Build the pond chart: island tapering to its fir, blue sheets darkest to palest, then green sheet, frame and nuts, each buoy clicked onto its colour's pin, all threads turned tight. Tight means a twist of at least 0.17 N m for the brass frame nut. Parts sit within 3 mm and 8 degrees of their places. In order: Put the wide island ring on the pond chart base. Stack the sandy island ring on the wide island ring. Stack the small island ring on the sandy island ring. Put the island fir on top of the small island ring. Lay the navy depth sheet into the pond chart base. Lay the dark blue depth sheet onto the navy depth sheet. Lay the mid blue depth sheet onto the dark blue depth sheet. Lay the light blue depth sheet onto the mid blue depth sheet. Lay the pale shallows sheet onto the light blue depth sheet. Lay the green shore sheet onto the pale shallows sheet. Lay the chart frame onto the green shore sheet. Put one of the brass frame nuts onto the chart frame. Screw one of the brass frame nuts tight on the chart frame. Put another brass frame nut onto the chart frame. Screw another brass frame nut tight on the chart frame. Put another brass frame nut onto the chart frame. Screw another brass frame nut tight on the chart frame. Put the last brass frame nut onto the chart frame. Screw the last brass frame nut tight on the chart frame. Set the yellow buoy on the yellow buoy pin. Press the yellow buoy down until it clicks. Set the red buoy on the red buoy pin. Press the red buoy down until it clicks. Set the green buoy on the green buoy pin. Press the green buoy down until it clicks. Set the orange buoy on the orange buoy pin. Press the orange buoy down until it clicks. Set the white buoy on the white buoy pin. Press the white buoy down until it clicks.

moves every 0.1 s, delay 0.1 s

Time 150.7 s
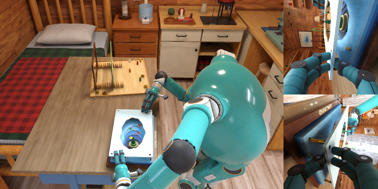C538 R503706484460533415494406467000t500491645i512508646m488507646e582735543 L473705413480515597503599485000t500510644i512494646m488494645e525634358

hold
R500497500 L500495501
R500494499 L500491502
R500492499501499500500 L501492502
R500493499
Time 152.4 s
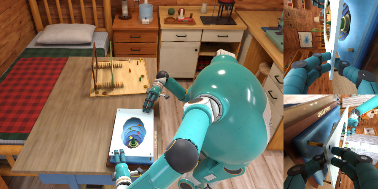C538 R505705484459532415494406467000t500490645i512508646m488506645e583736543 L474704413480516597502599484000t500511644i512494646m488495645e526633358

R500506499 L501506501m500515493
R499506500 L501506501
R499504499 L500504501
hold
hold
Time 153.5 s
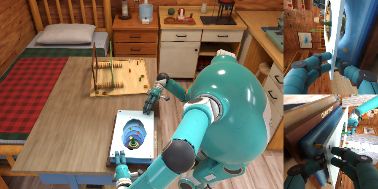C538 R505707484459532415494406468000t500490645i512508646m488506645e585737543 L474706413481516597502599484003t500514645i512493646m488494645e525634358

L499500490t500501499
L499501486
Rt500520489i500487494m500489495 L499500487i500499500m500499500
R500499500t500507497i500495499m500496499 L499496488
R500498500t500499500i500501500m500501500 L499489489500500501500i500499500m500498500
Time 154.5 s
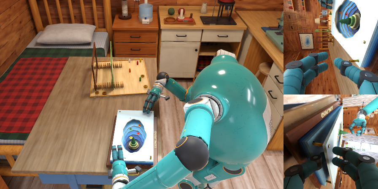C538 R505707485459532415494406467008t500486646i512512646m488510646e585736543 L472692411482517597497598482011t500515645i512487646m488487646e533629357

R501500513 L487475553497504508500
R501496512 L488476555497503508500
R501490511m500501500 L488476555497503508500
R501478512500500502500i500501500m500502500 L487476554497504508500
R503468514500501505500t500496501i500505501m500506501 L487476554497504508500
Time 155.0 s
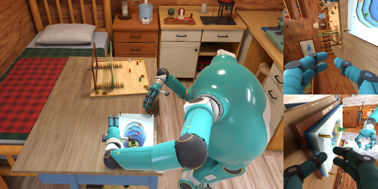C538 R505704492459532415494406467010t500485645i512512646m488512646e584736547 L465678440486521597482596477012t500515645i512486646m488486647e532628358

R508471521501502512500 L488478554497503508500
R513478527502503521500t500497500 L489479555497503509500
R515484529503504525500i500502500m500502500 L489480557497504511500
R515486529503504526500 L489483557498504512500
R515487529502504526500i500501500m500501500 L489487558498504513500
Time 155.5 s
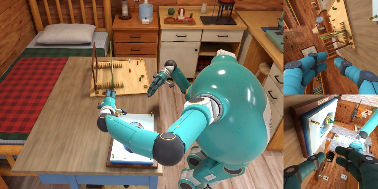C538 R511690505446520418522410463019t500481645i512517647m488517646e588736554 L458667471490524596463589474012t500515645i512486646m488486647e517632363

R515487528502504525500 L490491558498504515500e459512528
R514486528502504525500e529505493 L492495559498504518500
R514487529502504526500e527504491 L493500560498504521500
R514487529502504526500e524504491 L495510557499504523500
R514487529502504526500e518503490 L496516553500504524500
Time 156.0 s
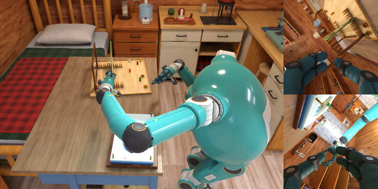C538 R519682521436495423558431456019t500481645i512518647m488518646e605739553 L454664503490524596434571475012t500515645i512486646m488486647e495638379

R514487528502504526500e512503489 L498521548501504525500
R514487528502504526500e506502489 L500525543501504526500
R514487528503504526500e500502489 L501528541501504526500
R514487527503504526500 L501527540501504525500
R512489524502503522500 L501528539501504524500
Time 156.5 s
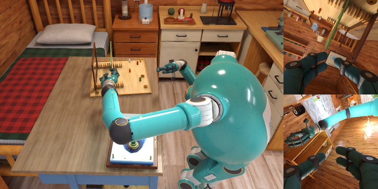C538 R527674537440468427579468448019t500481645i512518647m488518646e610740547 L453676528488518598407533483012t500515645i512486646m488486647e481652399

R509491520501503518500 L501526537501504523500
R504495511501502510500 L501521528501503518500
R501498503 L501513518501502512500
L501506509500501506500
hold
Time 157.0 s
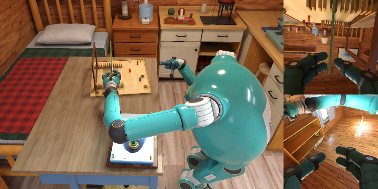C538 R530671544445457428582486445019t500481645i512518647m488518646e607740546 L454686544489513599401500489012t500515645i512486646m488486647e477669414

L500500500
hold
hold
L500500500
L500500504504500501500
L500499510509500501500
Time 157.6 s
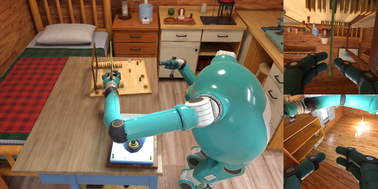C538 R530671544445457428582486445019t500481645i512518647m488518646e607740546 L453686544489512599401500489012t500515645i512486646m488486647e477669414

L498500513510500501500
L497499513507499501500
L498500513504499500500
L498499513502500500500
L499500510
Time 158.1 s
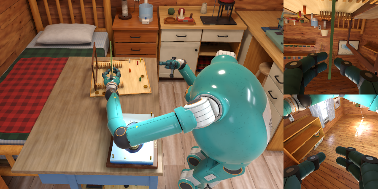C538 R530671544445458428582486445019t500481645i512518647m488518646e607740546 L453686551489500599401500489012t500515645i512486646m488486647e480686421

hold
hold
Lt500496500i500503500m500504500
Lt500495500i500504500m500505500
L500500501t500495500i500504500m500505500
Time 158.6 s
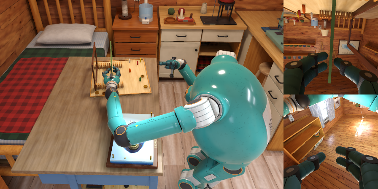C538 R530671544445458428582486445019t500481645i512518647m488518646e607740546 L453686553489500599401500489009t500513645i512487646m488487647e480686423

Lt500495500i500504500m500505500
Lt500495500i500504500m500505500
Lt500501500i500505500m500500499
Lt500495497i500503498m500505497
Lt500485492i500510495m500512494
Lt500476487i500515492m500518492
Lt500475486i500517491m500519491
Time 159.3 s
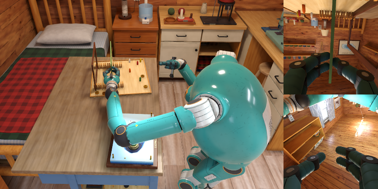C538 R530671544445458428582486445019t500481645i512518647m488518646e607740546 L453686553489500599401500489001t500509645i512492646m488492646e480686424

hold
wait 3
L500492494500501500500
L501482489500503500500
L501473487500504500500
L501468488500504500500
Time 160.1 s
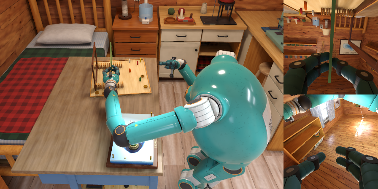C538 R530671544445458428582486445019t500481645i512518647m488518646e607740546 L453681550492500600400500492000t500508645i512492646m488492646e480684421

L501463489500504500500
L502460488500503500500
L505461479
L509465469501501500500
L511469460
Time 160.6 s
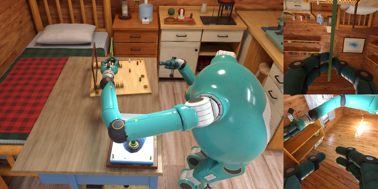C538 R530671544445457428582486445019t500481645i512518647m488518646e607740546 L455661541496500600400500496000t500508645i512492645m488491647e477668413

L513472456500501500500m500520490
L514474454
L515475453
L517476452501502500500
L518476453501504500500e526497461
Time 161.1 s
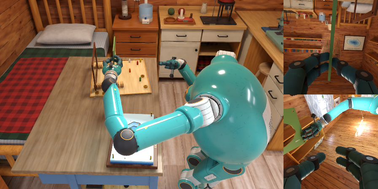C538 R530671544445458428582486445019t500481645i512518647m488518646e607740546 L462646516497500600400500497000t500508645i512492645m488492647e485656390

L521477455501506500500e526499466
L524478457501508500500e527499468
L527479458501511500500
R500499500500500501500 L529479460501513501500
R500500500 L529480462501514501500
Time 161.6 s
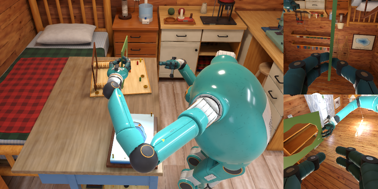C538 R530671544445458428582486445019t500481645i512518647m488518646e607740546 L476634493511500599401500511000t500508645i512492645m488492647e500652371

L529481464501514500500
L527483466501514500500
L525485468501512500500
L518488475501509500500
L512492483501507499500t500477487i500516493m500521489
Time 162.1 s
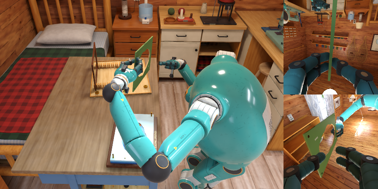C538 R530671544445457428582487445019t500481645i512518647m488518646e607740546 L492626475534501594406500534000t500508645i512492645m488492647e510653362

L505495491
L501498497501501500500
hold
L499500500501500500500
hold
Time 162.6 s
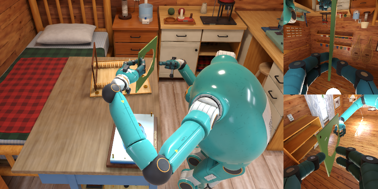C538 R530671544445457428582486445019t500481645i512518647m488518646e607740546 L494624472538500592408500538000t500508645i512492645m488492647e511655362

R499499499
R492496497499500500500
R485492495498501500500
R479488493497501501500
R477487491497502501500
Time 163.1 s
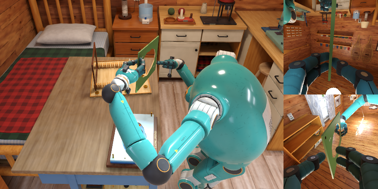C538 R525668542445456430582486445019t500481645i512518647m488518646e604740546 L494624472538500593407500538000t500508645i512492645m488492647e510655362

R480488490498502501500e481498492
R485490489
R489491489499500500500
R491492490
R495496494
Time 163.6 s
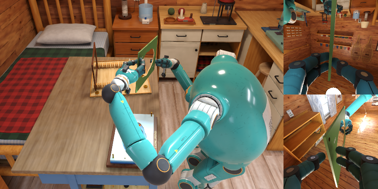C538 R516662537444452432582485444019t500481645i512518647m488518646e595739544 L494624472538500593407500538000t500508645i512492645m488492647e510655362

hold
R500500500
Rt500504500i500496500m500496500
Ri500495500m500495500
Rt500504500i500495500
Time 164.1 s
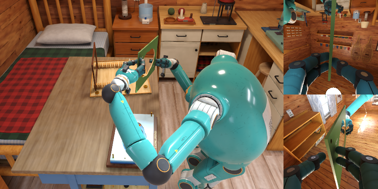C538 R515662535444452432581485444016t500483645i512516647m488516647e594739543 L494624472538500593407500538000t500508645i512492645m488492647e510655362

Rt500504500i500495500m500495500
Rt500504500i500495500m500495500
Rt500504500i500495500m500495500
Rt500504500i500495500m500495500
Rt500499500i500499500m500498500
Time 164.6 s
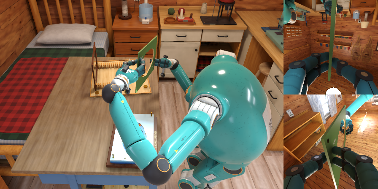C538 R515662535444453432581485444004t500488646i512509647m488509647e594739543 L494624472538500593407500538000t500508645i512492645m488492647e510655362

Rt500509496i500493497m500493497
Rt500518490i500486493m500487493
Rt500525486i500481490m500482490
hold
R500500500m500483492
hold
R499500500
Li500515494m500522488
R500500500
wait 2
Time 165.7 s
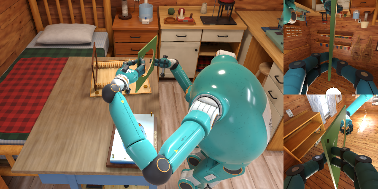C538 R515662535445452432582485444000t500490645i512507646m488507646e594739543 L494624472538500593407500538000t500508645i512492646m488492647e510655362

R500504493500499494500 L496508492500497494500
R500508485499498488500 L491516484500495487500
R501510478499497482500 L487524476500493481500
R501512474499496478500e512501503 L486529472499492478500
R500513473498496476500e507501504 L485532470498492477500
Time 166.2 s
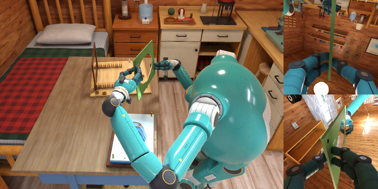C538 R515665528439464430579468448000t500490645i512507646m488507646e597739544 L490632464529493595407520530000t500508645i512492646m488492647e516665358

R498513473498496476500e502500505 L485533470497492476500
R497513473499496476500e495499507 L486534470497492476500
R497513473499495476500 L487535470497492477500
R495515473498495476500 L488538470497492477500
R494516472498496476500 L489540469496492476500
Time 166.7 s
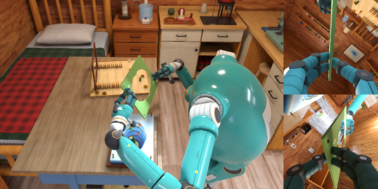C538 R514673513435489425561434456000t500490645i512507646m488507646e597739547 L481651448510490599422560514000t500508645i512492646m488492647e534675351

R493518473499496476500 L490542469496493476500
R492520473499495477500 L491544470496493477500
R491523474498495477500 L492545471496493477500
R491524475499496477500 L493546472495493478500
R490524475499496478500 L494547472495493478500
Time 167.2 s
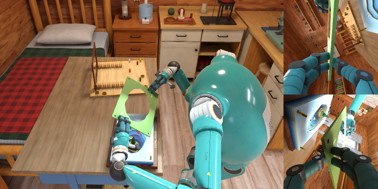C538 R510685498443514419531412463000t500490645i512507646m488507646e589737546 L476675431494496600455589501000t500508645i512492646m488492647e549675347

R489525476499496479500 L495546473495494479500
R488526477499496480500 L496545474494494479500
R489524478499496481500 L497542476494495481500
R491519483500497486500 L498532482495496485500
R494513488500498490500 L498522488495497490500
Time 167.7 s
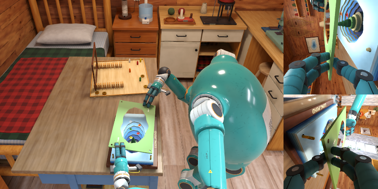C538 R504699486457530415499406467000t500490645i512507646m488507646e581735541 L473699416484510598491599489000t500508645i512492645m488492646e553671345

R497506494500499495500 L499510495497498495500
hold
L500500501
hold
R500501500
R499503500500499499500 L501501501499499499500
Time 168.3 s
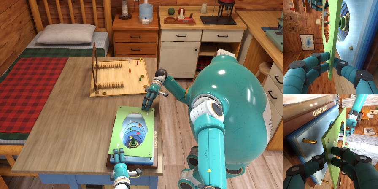C538 R503701484460533414493406467000t500490645i512507646m488507646e579734540 L473703414483514598498599486000t500509645i512492645m488492646e552669345

R499505501499499499500 L502502501498498499500
R499505501498499499500 L502502501498498499500
R499505501498499498500 L502502501498499498500
R498505501499498498500 L502503501498499498500
R498506501499498499500 L502503501498498499500
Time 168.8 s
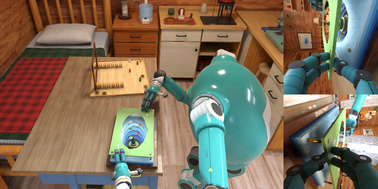C538 R503704485463531412491405470000t500490645i512507646m488507646e580735540 L474704414482517597501599483000t500509645i512492645m488492646e553668345

R499506500 L502504501
R500506499m500485493 L501505501
R500505499 L500505500
R500504499 L500504501
hold
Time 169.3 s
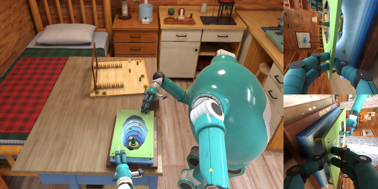C538 R502707485464530412491405471000t500490645i512507646m488507646e581735540 L474707414481518596502598482000t500509645i512492645m488492646e554668345

L500500501t500476485i500513494
hold
L500500501499500500500t500479488i500511496m500518490
L500499501t500491496i500505499m500508497
L499497500t500501500i500500501m500499500
Lt500502500i500498500m500498500
Lt500502500i500497500m500497500
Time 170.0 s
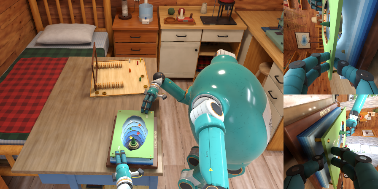C538 R503707485464531412491405471000t500490645i512507646m488507646e582736540 L474707414481519596502598481002t500510646i512492646m488492647e554668345

L500499496t500503500i500496500m500496500
L500499490t500502499i500497500
L499500487t500502499i500499500
Rt500521489i500485493m500487494 L499501488
R500499500t500509496i500494498m500494498 L499497489m500499500
